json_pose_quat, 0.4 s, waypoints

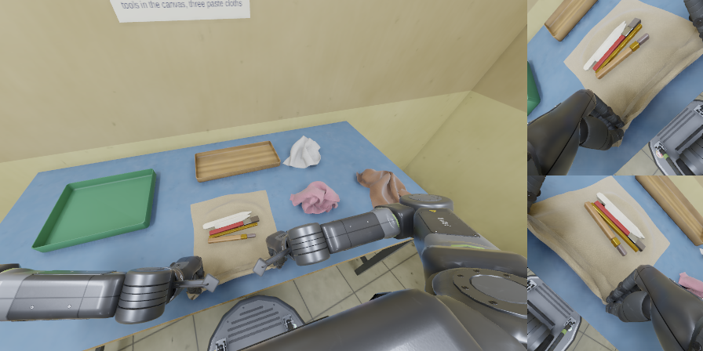R 231 -113 25, -29 0 -96, 94 21 -28, 0, tips 16 39 126, 21 52 126, 4 48 126, -12 47 122, -28 49 110. L 230 115 25, -29 0 -96, -94 20 28, 0, tips 14 -39 125, 22 -50 126, 4 -46 125, -13 -47 122, -28 -49 109. Base. Camera 82 -22 600, 64 -19 -74, -27 -96 1
{"right": {"position": [0.231, -0.113, 0.025], "rotation": [0.114, -0.623, -0.769, 0.092], "gripper": 0.000, "thumb": [0.016, 0.039, 0.126], "index": [0.021, 0.052, 0.126], "middle": [0.004, 0.048, 0.126], "ring": [-0.012, 0.047, 0.122], "little": [-0.028, 0.049, 0.110]}, "left": {"position": [0.230, 0.115, 0.025], "rotation": [0.114, 0.626, -0.766, -0.091], "gripper": 0.000, "thumb": [0.014, -0.039, 0.125], "index": [0.022, -0.050, 0.126], "middle": [0.004, -0.046, 0.125], "ring": [-0.013, -0.047, 0.122], "little": [-0.028, -0.049, 0.109]}, "base": [0.000, 0.000, 0.000]}

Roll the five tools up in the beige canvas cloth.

{"right": {"gripper": 0.017, "thumb": [0.015, 0.028, 0.125], "index": [0.021, 0.067, 0.127], "middle": [0.004, 0.067, 0.126], "ring": [-0.013, 0.070, 0.124], "little": [-0.029, 0.071, 0.111]}, "left": {"thumb": [0.016, -0.049, 0.121], "index": [0.020, -0.043, 0.122], "middle": [0.004, -0.044, 0.123]}}
